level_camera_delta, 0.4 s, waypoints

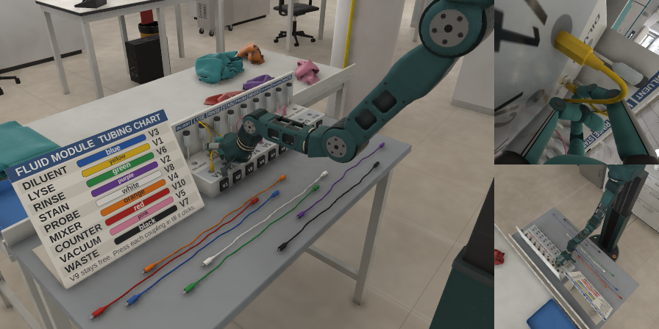R -112 663 1128, -69 39 61, -28 -92 27, 15, tips 0 29 106, 8 5 149, -8 5 149. Base. Camera 1625, 0 54 84, 100 0 0

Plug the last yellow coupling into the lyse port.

R500505500498500498485t500500499i490495494m510495494 B500500500
